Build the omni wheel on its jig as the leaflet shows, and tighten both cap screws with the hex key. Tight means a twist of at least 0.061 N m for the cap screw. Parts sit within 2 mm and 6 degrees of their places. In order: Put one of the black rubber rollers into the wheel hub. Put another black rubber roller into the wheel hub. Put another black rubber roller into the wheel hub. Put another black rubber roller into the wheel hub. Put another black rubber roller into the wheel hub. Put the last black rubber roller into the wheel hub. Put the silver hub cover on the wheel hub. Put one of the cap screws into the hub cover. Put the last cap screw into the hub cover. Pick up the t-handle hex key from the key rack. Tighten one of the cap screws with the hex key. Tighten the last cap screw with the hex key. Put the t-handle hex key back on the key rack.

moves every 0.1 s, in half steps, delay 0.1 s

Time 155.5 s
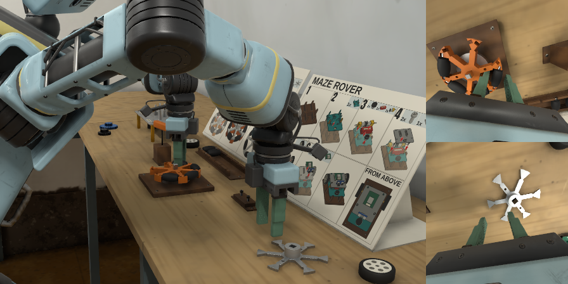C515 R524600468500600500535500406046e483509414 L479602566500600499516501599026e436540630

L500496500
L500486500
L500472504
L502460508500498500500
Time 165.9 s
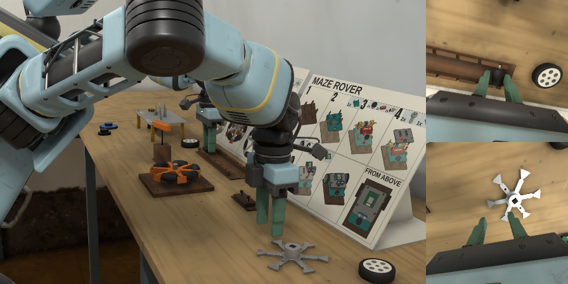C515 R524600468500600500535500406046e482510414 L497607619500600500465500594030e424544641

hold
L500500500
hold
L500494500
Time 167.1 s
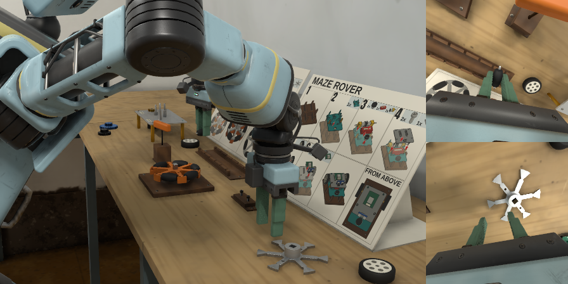C515 R524600468500600500535500406046e482510414 L491592605500600500434500575019e422537642

L456500402500442500500
L456500402500442500500
L452504402498442502500
L454502404498442500500
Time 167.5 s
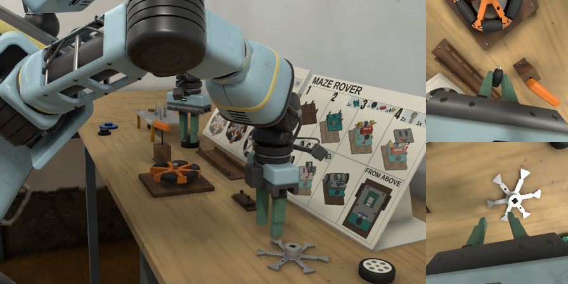C515 R524600468500600500535500406046e483509414 L480592582500600500407500536019e426534639

L454502402498442500500
L454500402498442500500e539484462
L454498402500442500500e542480454
L458500410500446500500e542484450
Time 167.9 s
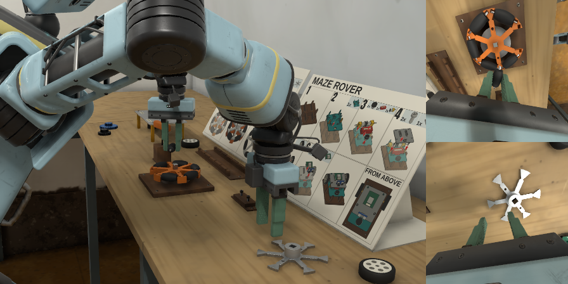C515 R524600468500600500535500406046e483509414 L471592563501600500400501499019e434531631

L463504417498452500500
L470516437498460502500
L482528461500470500500
L491534482500480500500
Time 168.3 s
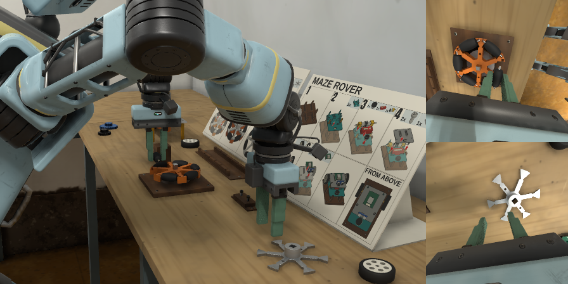C515 R524600468500600500535500407046e482509414 L465595549500600500405500470019e441531622

L496526494
L498516500
hold
hold
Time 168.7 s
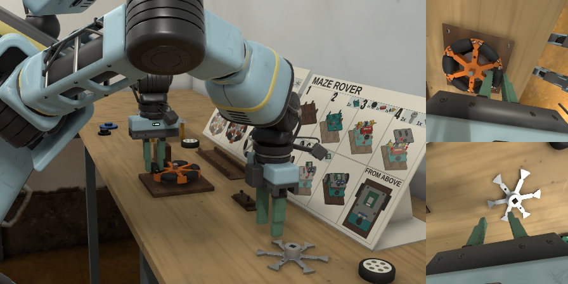C515 R524600468500600500535500406046e483509414 L464599549500600500406500466019e442534622

hold
R510500492 L500504500500502500500
R519500483 L500510502
R533500471 L500514500500502500500
R541500464 L500512500
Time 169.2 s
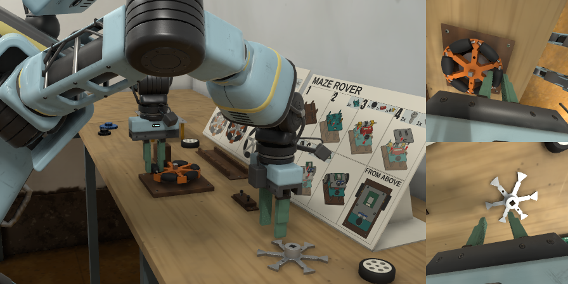C515 R527600466500600500536500407046e483510413 L464601549500600500406500467019e442535622

R535500469 L500508500
R523500479
R514500489
hold
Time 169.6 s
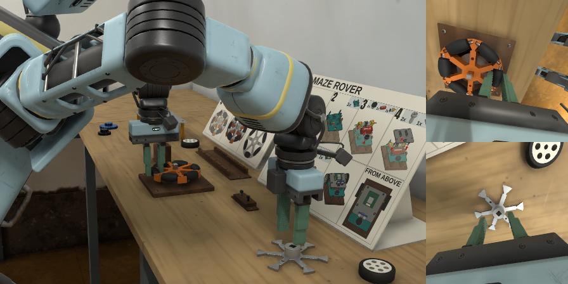C515 R534600460500600500536500407046e483512412 L464602549500600500406500467019e442535622

hold
hold
R500514498 L500500500500500500515
R500526498 L500500500500500500507
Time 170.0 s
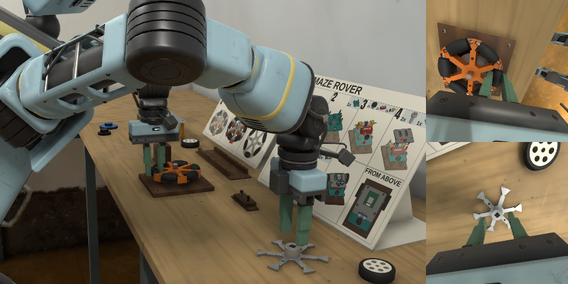C515 R534602459500600500535500407046e483513412 L464602549500600500406500467033e442535622

R500530498 L500490500
R500528500 L500476500
R500520500 L500456500
R500510500 L500436500e492460500
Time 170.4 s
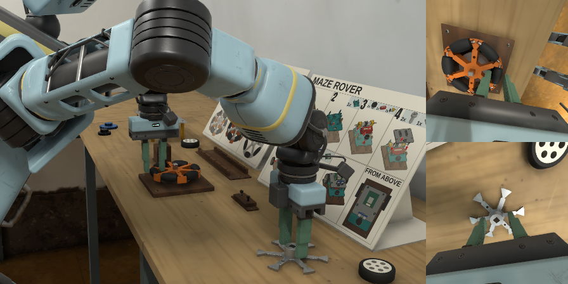C515 R534607459500600500535500406046e485515413 L464597549500600500406500467026e442533622

L500416502e488448500
L500406502e486448501
L500414500e488456498
L500430496e492464494
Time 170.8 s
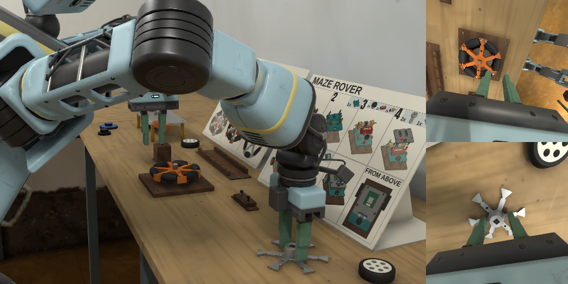C515 R534607459500600500535500406046e485515413 L464577549501600500406501467026e439522622

L501456486e501476486
L503476478
R500500500 L501492482
hold
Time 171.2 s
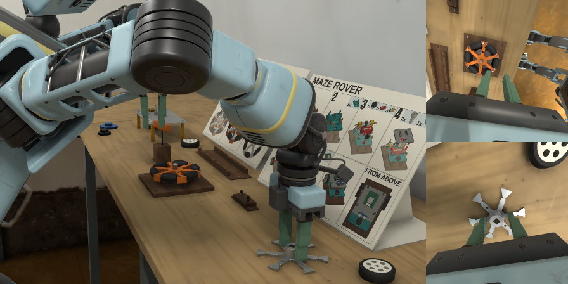C515 R534607459500600500535500406046e485515413 L464572546500600500406500467026e440518619

hold
L500502500
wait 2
R500500500500500500475
hold
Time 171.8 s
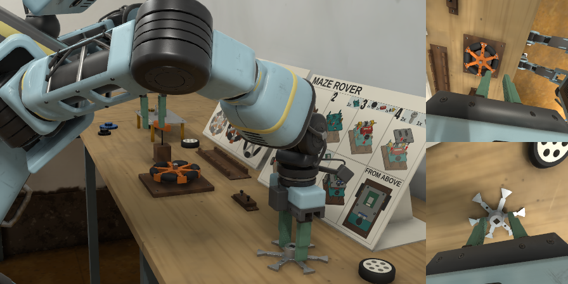C515 R534607459500600500535500406046e485515413 L464572546500600500406500467026e440518619

hold
hold
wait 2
R500498500500500500493
R500490500500500500504
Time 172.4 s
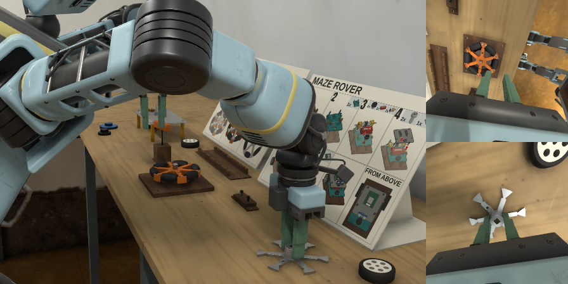C515 R534607459500600500535500406027e485515413 L464572546500600500406500467026e440518619

R500478500
R500456502
R500436502
R500416500 L500500500
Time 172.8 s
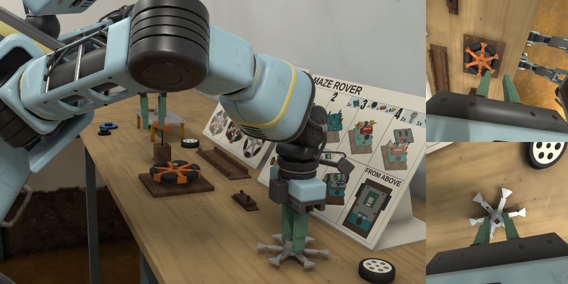C515 R534598459500600500535500407027e482512411 L464572546500600500406500467026e440518619

R500406498
R496402498
R490404496
R474422491
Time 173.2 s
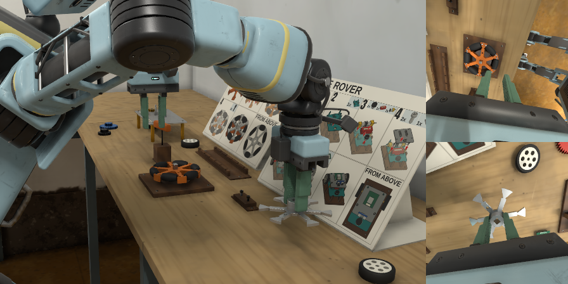C515 R533580459500600500535500407027e476505409 L464572546500600500406500467026e440519619

R455444482
R435468475
R425484471
R431494475
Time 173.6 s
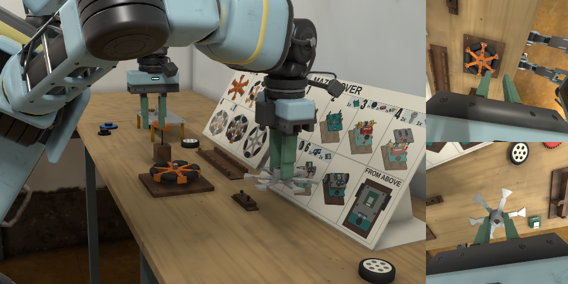C515 R522570455501600500535500406027e467506399 L464572546500600500406500467026e440519619

R447496480
R470500489
R488504494
hold
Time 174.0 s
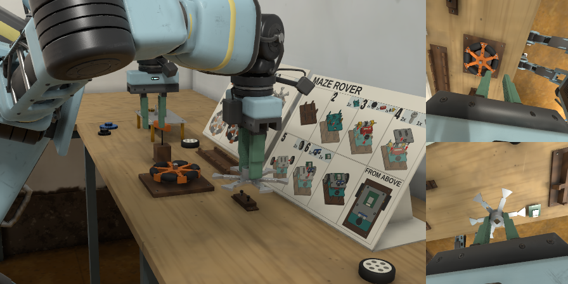C515 R513569451500600500535500407027e462509393 L464572546500600500406500467026e440519619

R500502500
hold
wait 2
B500502501
B500505501
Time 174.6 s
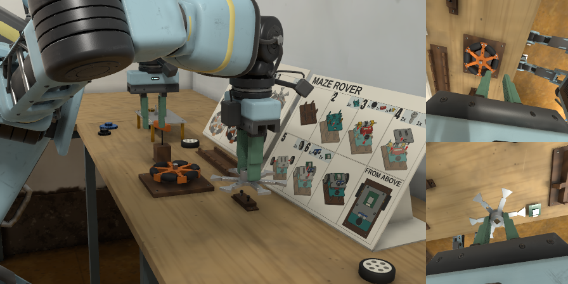C515 R513570451500600500535500407027e462509393 L464572546500600500406500467026e440518619

B500509502
B500512503
B500516505
B500519505
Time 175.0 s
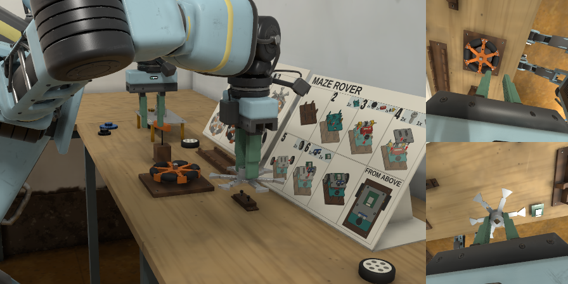C515 R512570456500600500536500407027e461509399 L463572550500600500406500466026e437518624

B500522506
B500525507
B500528508
B500531508
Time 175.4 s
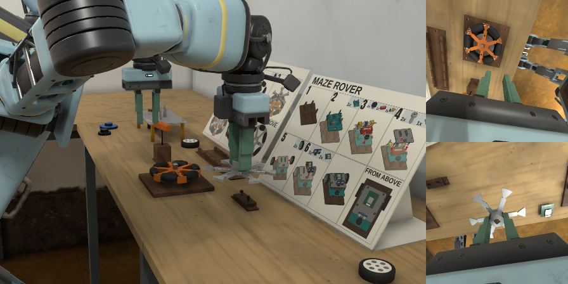C515 R509570468500600500538500408027e460509410 L458572561500600500406500465026e431518635

B500533509
B500534509
B500536510
B500537510
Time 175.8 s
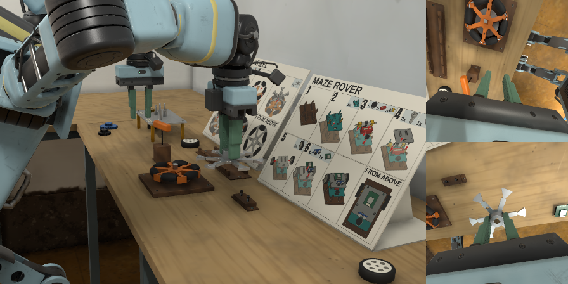C515 R505570485500600500540500409027e457509426 L452572577500600500407500462026e422519651

B500538510
B500539510
B500539511
B500539511
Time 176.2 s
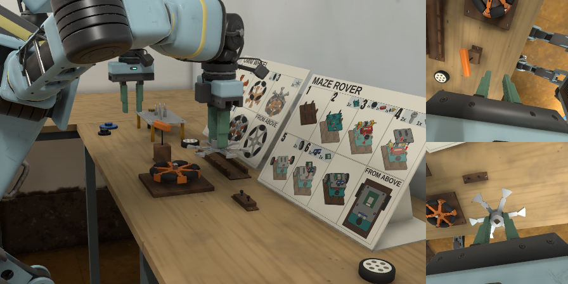C515 R500570504500600500543500410027e454509444 L444572594500600500409500459026e412519667

B500539511
B500538510
B500538510
B500536510
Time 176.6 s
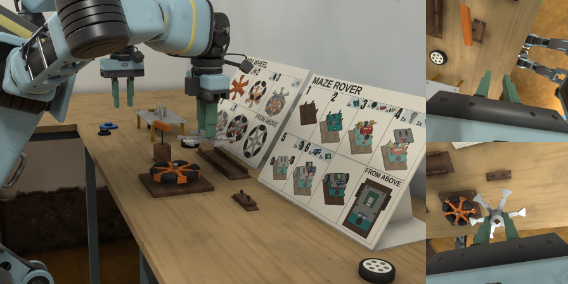C515 R494570524500600500546500411027e450509462 L435572612500600500410500456026e401519684

B501534509
B501532508
B500530508
B500527508
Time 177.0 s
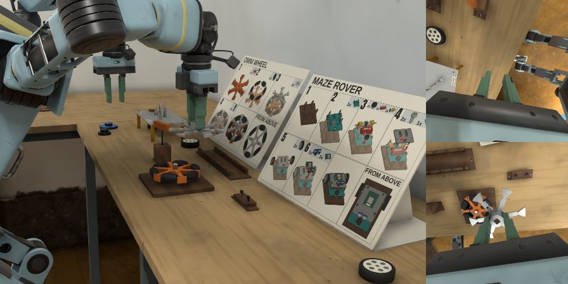C515 R488570540500600500548500413027e446509477 L427572627500600500411500454026e391519698

B500524507
B500521506
B500519505
B500515504
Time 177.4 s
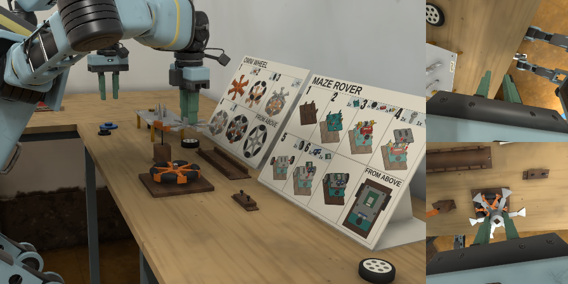C515 R484570552500600500550500414027e443509488 L421572638500600500412500452026e384519707

B500512503
B500508502
B500504501
hold
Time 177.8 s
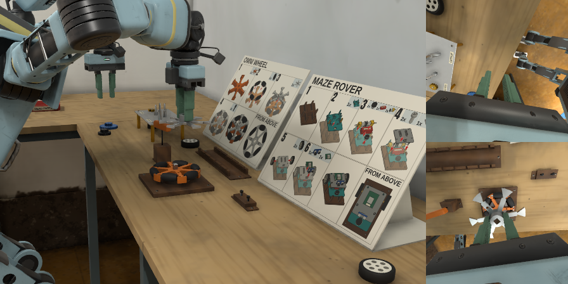C515 R482569558500600500551500414027e442509491 L418572642501600500413500451026e382519710

hold
hold
hold
hold
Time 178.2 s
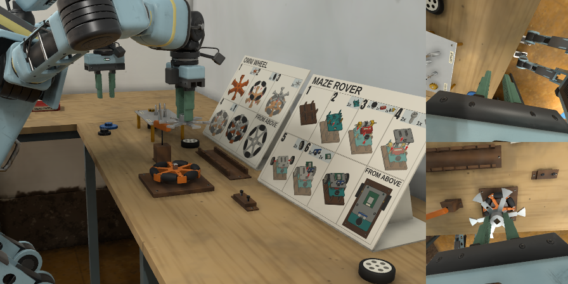C515 R482570557500600500551500414027e442509491 L418572642500600500413500451026e382519710

R498508498500490500500 L495500507
R495518495500478500500 L489500519
R491532495500462500500 L481500536
R489542492500450500500 L474500547
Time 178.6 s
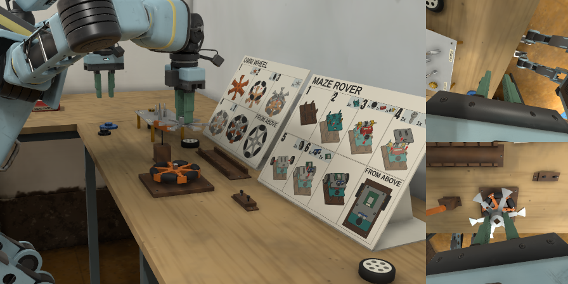C515 R481572557500600500560500420027e442512490 L417572645501600500413500451026e378519714

R487546492500444500500 L471498551
R487546490500442500500 L476496543
R487546490500442500500 L487498524
R489548490500444500500 L495502509
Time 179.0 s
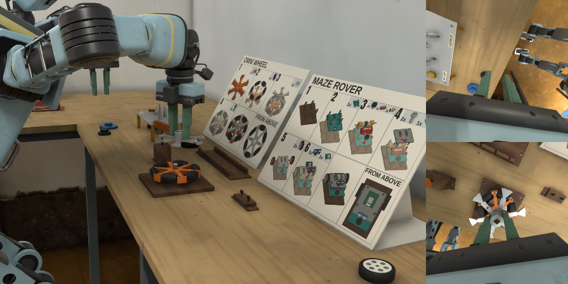C515 R479582555500600500588500452027e443520486 L411572655501600500413500451026e370521721

R491546493498452500500
R493538495498462500500
R496526497500478500500
R498516498
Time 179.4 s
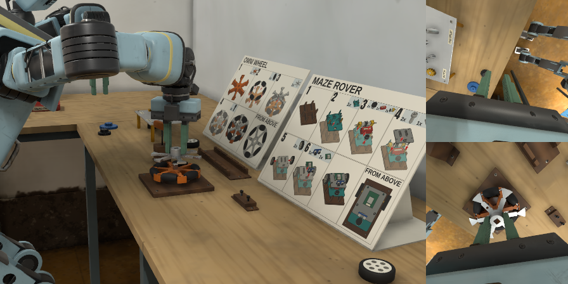C515 R477591553500600499599500483027e443525485 L411572655500600500413500451026e370521721

R500506500
R500502500
hold
hold
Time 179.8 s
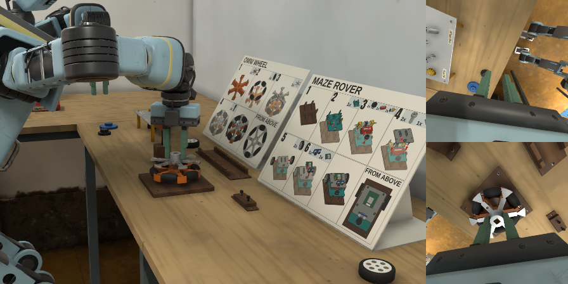C515 R477593553500600500599500484027e443525485 L411572655500600500413500451026e370521721

R500502500
R498504500500502500500
R498506500
R498508500
R498510500
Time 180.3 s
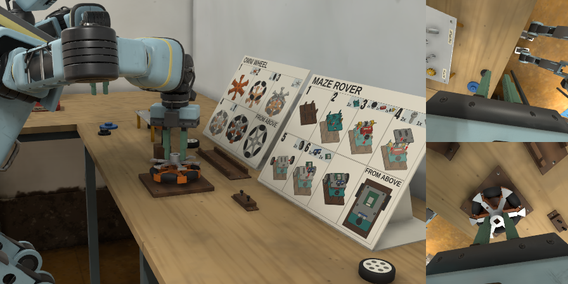C515 R476594553500600500599500483027e443525485 L411572655500600500413500451026e370521721

R500510500
R500510500
R500508500
R500508500
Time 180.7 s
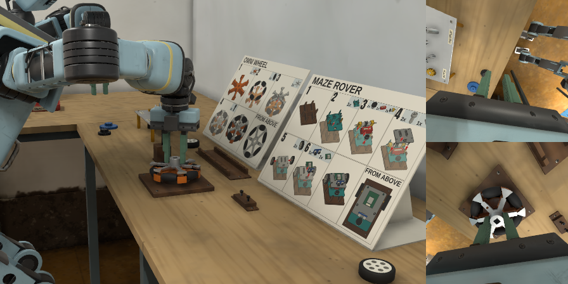C515 R476596553500600500599500483027e443526485 L411572655500600500413500451026e370521721

R500506500
R500504500
hold
hold
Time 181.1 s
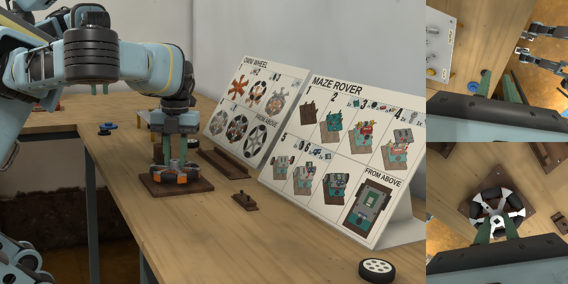C515 R476597553500600500599500483027e444526485 L411572655500600500413500451026e370521721

R500500500500500500515 L500496500
R500498500500500500509 L500492500
R500488500 L500498500
R502478500 L500506500
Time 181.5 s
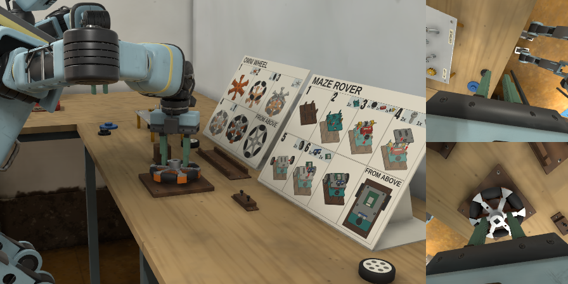C515 R476596553500600500599500483036e443526485 L411571655501600500413500451026e370521721

R511472493
R524472483500496500496 L500502500
R547482468500490500500
R567494454500484500496
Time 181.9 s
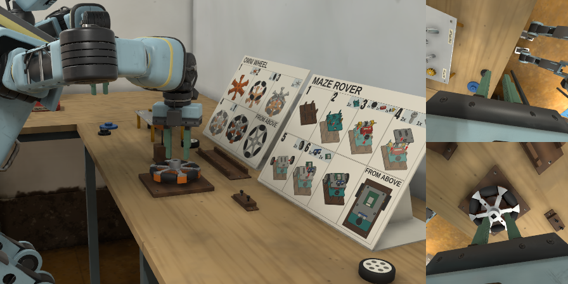C515 R480591551500600500599500486032e442526484 L411572655500600500413500451026e370521721

R582502446500480500500
R590502444498478500496
R593500442498478498500
R591502442500478498496
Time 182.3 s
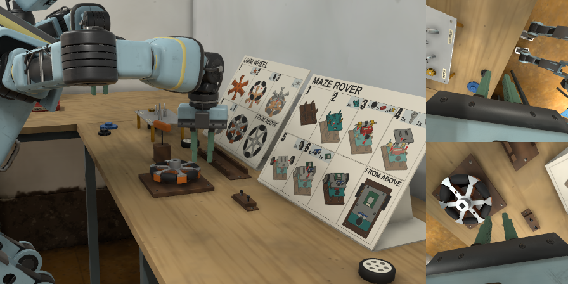C515 R498591539500600500600500500024e444525486 L411572655500600500413500451026e370521721

R582508446500480500500
R569514455498482498500
R546530470498486498500
R524540483500490498500
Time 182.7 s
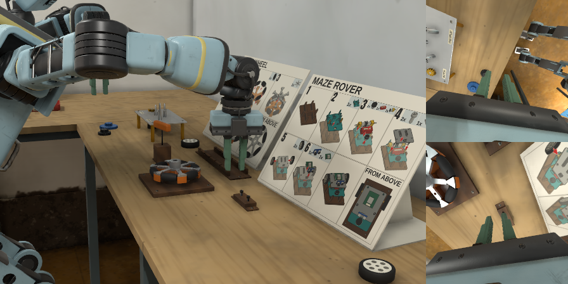C515 R514593529500600500599500515020e449523492 L411572655500600500413500451026e370521721

R509536493
R502522498
hold
R500502500
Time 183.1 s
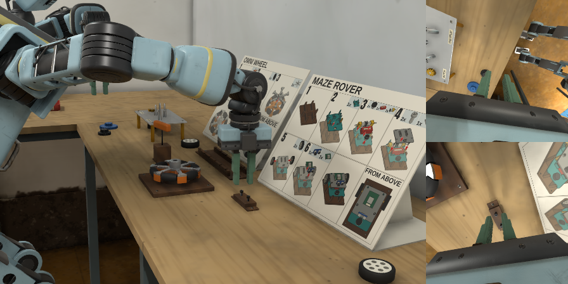C515 R516600527500600500598500518020e450525492 L411572655500600500413500451026e370521721

hold
hold
R498512500
R496520501
R496522499
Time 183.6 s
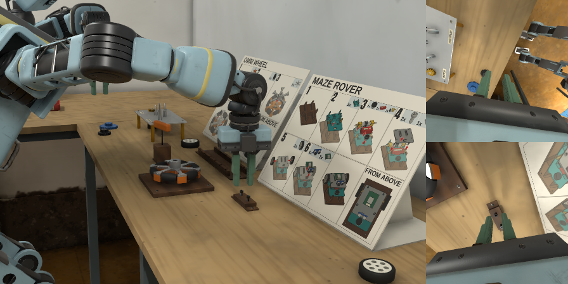C515 R516602527500600500598500518020e450525492 L411572655500600500413500451026e370521721

R498518500
R498512500
R500506500
hold
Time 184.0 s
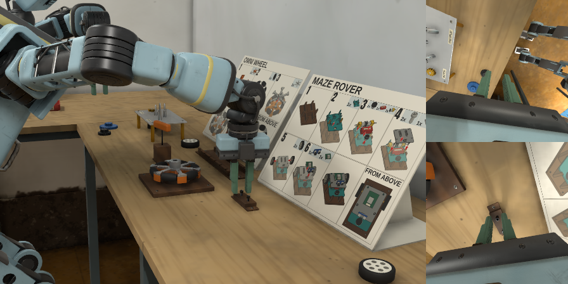C515 R515605527500600500598500518020e450526492 L411572655500600500413500451026e370521721

hold
R500500500500500500480
hold
hold
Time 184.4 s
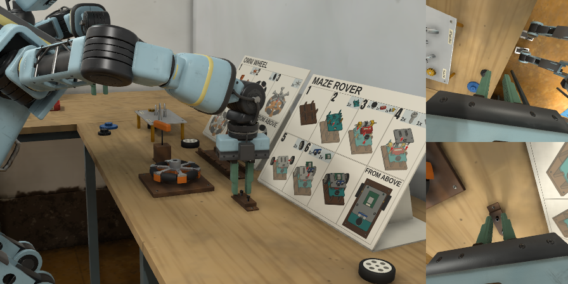C515 R515605527500600500598500518008e451526492 L411572655500600500413500451026e370521721

hold
R500498500
R500490500
R498478502
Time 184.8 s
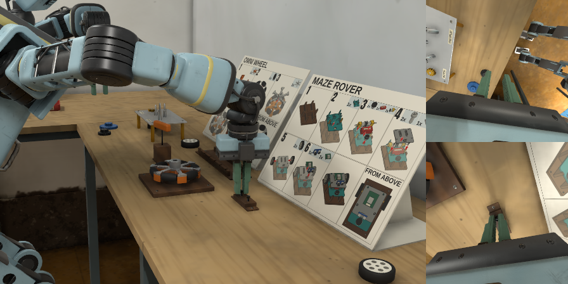C515 R515604527500600500598500518007e450526492 L411572655500600500413500451026e370521721

R496456503500496500500
R489440509500494500500
R473438521500492500500
R455448534500490502500
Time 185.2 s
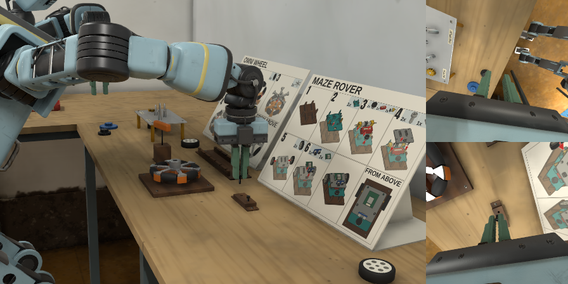C515 R511592530501600500597499522007e447524489 L411572655500600500413500451026e370521721

R439466550500486502500
R427486561500486502500
R421498564500486502500
R419500564500486500500
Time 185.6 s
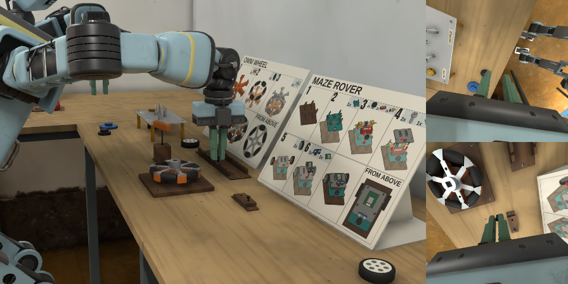C515 R498588541500600500595500531007e444524487 L411572655500600500413500451026e370521721

R419500566500486500500
R421500564502486502500
R426500559502486502500
R435504552500488502500
